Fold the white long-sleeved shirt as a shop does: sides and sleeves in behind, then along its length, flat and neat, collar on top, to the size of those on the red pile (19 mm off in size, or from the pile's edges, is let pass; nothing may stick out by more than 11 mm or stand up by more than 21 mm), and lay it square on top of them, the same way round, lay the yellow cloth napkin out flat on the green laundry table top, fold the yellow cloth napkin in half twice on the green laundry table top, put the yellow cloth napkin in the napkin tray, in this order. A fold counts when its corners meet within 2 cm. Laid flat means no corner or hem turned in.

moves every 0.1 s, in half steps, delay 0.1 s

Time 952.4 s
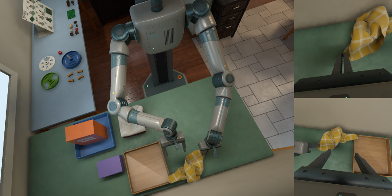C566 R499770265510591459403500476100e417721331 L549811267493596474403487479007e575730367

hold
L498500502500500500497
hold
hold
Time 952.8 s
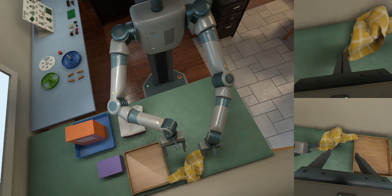C566 R499770265510591459403500476100e417721331 L549811267493596474403487479002e575730367

L500500502
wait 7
L500502502
hold
L500500502
hold
hold
hold
hold
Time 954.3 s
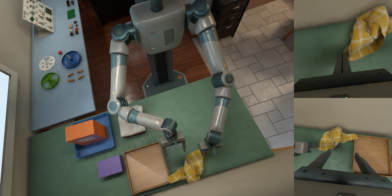C566 R499770265510591459403500476100e417721331 L549811267493596474403487479002e574730366

hold
hold
hold
hold
hold
hold
L500502502
hold
L500500502
hold
hold
hold
hold
hold
hold
hold
hold
hold
hold
L500502502
hold
L500500502
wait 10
L500502502
hold
L500500502
hold
hold
hold
L500494504
L500488506498500502500
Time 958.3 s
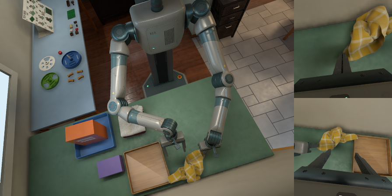C566 R499770265510591459403500476100e417721331 L549811267493596474403487479002e574730366

L502474508
L504462512
L505456518
L511458522498500500500
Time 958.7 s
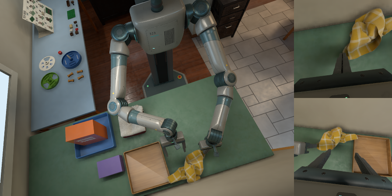C566 R499770265510591459403500476100e417721331 L549807268492596474403487479002e578730367

L515462529
L521466531
L523468535
L525468537
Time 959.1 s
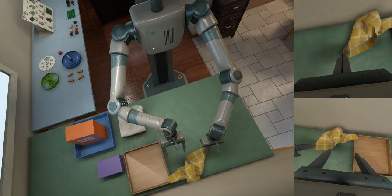C566 R499770265510591459403500476100e417721331 L552801273493596473403487479002e586730371

L526472541
L528476541
L523484535
L517490525
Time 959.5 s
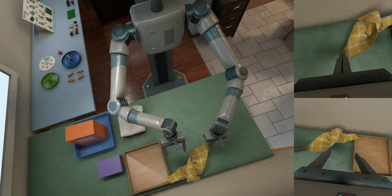C566 R499770265510591459403500476100e417721331 L557797279493596472403487479002e595730376

L509494514
hold
hold
hold
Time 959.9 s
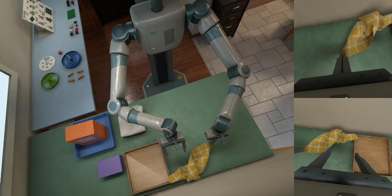C566 R499770265510591459403500476100e417721331 L558796281492596473403486479002e599730378

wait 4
R500496504 L504496510502502502500
R502496506500500500503 L509492520502504502500
R504496510 L519486539502508502500
R505496514 L526480553504510504500e547492530
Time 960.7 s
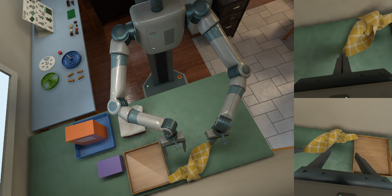C566 R499770265510591459403500476103e417721331 L559796282491596474403486480002e600730379

R507496518 L532480561504512504500
R509496520500500500504 L534480565506514506500
R513494523 L531482569506514506500
R513494523 L529478569506514506500
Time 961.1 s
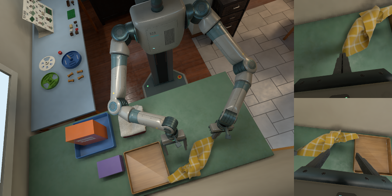C566 R500770268510591459403500476107e417722331 L564793292488596476402484486002e609729386

R515494523 L529476571506514506500
R515494525 L531474573506514506500
R517494527502500500500 L531478573506516506500
R517494529506500502505 L531482571506516504500
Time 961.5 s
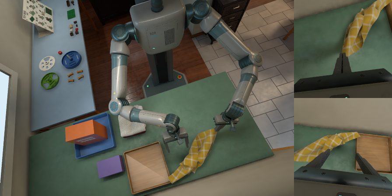C566 R503769271510591459403500476107e418723331 L570789304482596480402481494002e619728395

R519494531508500502500 L531486569504518504500
R519494535510500502497 L529486569504518504500
R521496539510500502500 L529484571504518504500
R524496543512500502500 L527480573504518504500
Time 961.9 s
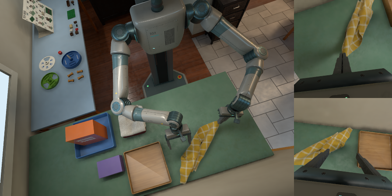C566 R506768277509592463403500476111e422722330 L575787316478596484402478504002e627726404

R528496543512500502500 L527480575504518504500
R528498543512500502500 L527480575504518504500e536478551
R530498543510500502500 L525482575504518502500
R526496543510500502500 L523484569502516502500
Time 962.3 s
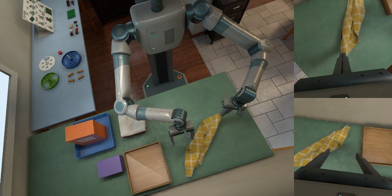C566 R512768284508595469403500476109e427722330 L581784329474596488404476514002e634723414

R523496537508500502500 L518488557502512502500
R515496525506500500500 L512492541502510502500
R507496514504500500500 L505494524
hold
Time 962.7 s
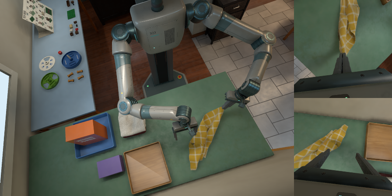C566 R516768290506596474403500476109e432722330 L585782339472596491406475521002e639720422

hold
R498498502
hold
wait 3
R494498502 L496498500
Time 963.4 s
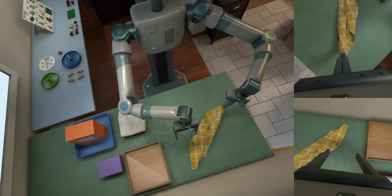C566 R517768291506597475403500476109e433722330 L585781340472596492406474522002e639720423

hold
hold
hold
hold
R496496504498498500500 L498490500498504500500
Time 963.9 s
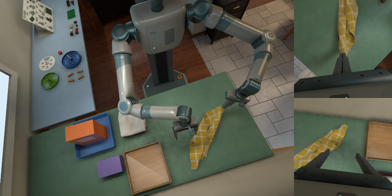C566 R516768291506597475403500476109e432722330 L585782340472596492406474522002e639720423

R492494508498494498500 L498482496494508498500
R487494514496486496500 L496464492488516496500
R485494517496480494500 L494450488482524495500
R485494521494474494500e454502500 L493438486478530495500
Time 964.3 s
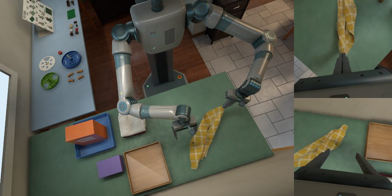C566 R515767291508596474404501472109e430723330 L585779339473596491407476527002e639719423

R485492523494472492500 L491434486476534495500
R485494525494472492500 L489430484476534493500
R485498529494472492500 L489426480476534493500
R487498532494472492500 L487426479476534493500
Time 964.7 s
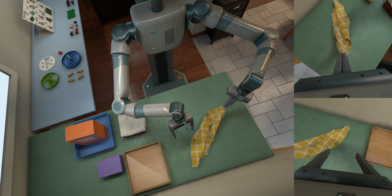C566 R513766295516595473410503457109e421724331 L583768336473595483413484547002e641716423

R487498532492470494500 L485428479474534495500
R491496534490470492500 L483426479476534495500
R493498536490468492500 L481422477476532497500
R495500536488466492500 L477416475478532497500e499474480
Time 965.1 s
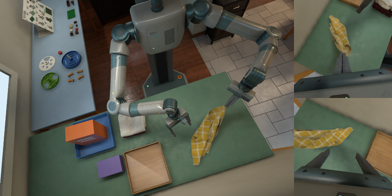C566 R511766300526592472419505442109e413726332 L581756332472593475425495566002e641712422

R495502536486464491500 L471414475478532499500
R495504538484462489500 L469412475478532499500
R494506540484462489500 L467414473478532499500
R494504542482462489500 L467412473478532501500
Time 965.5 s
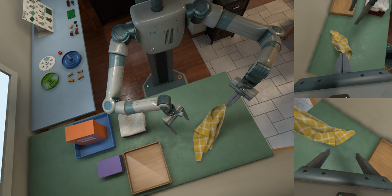C566 R511767306536589471433503425109e404728335 L577741328468589468439506579002e641707418

R492506542482464489500 L467410471478532501500
R492506544484464489500 L469412477478530501500
R494508546484466487500 L471416483478528499500
R498508548489474482500 L472414491480524499500
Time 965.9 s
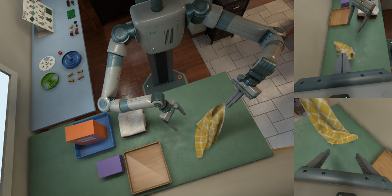C566 R510768313548583472452498412109e395731339 L572726323461585464455517588002e639704413

R504510552491480476500 L474414495484522499500
R508512552493486472500 L478412495486518501500
R510516554493486472500 L482414495488516502500
R512516556495488472500 L484412497488516502500
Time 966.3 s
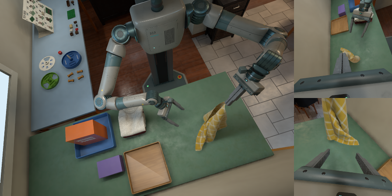C566 R511770322562574474464497407109e386736346 L568712321456581461468526591002e638699409

R512516556495488474500 L484414499488516500500e491462476
R512512548495490478500 L486430501490512500500
R509508534497494484500 L492448502492508500500
R505502520 L496472502
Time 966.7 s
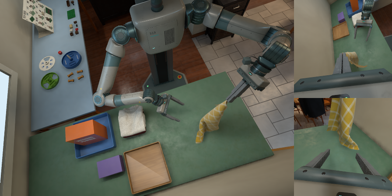C566 R513773331574563477471499404109e379743355 L565697320452578460476532591002e637693405

L498486502
hold
hold
hold
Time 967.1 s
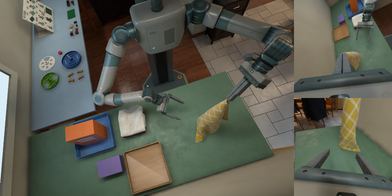C566 R514773333577560477472500404109e378745357 L565694320451577459477534591002e637692405

hold
hold
hold
hold
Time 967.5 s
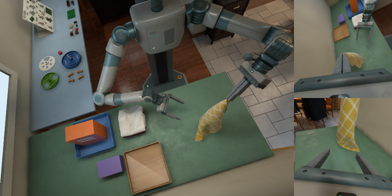C566 R514773333577560477472500404109e378745357 L565694320451577459477534591002e637692405

hold
hold
hold
hold
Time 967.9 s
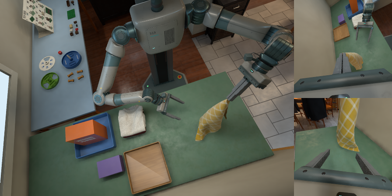C566 R514773333577560477472500404109e378745357 L565694320451577459477534591002e637692405

hold
hold
hold
hold
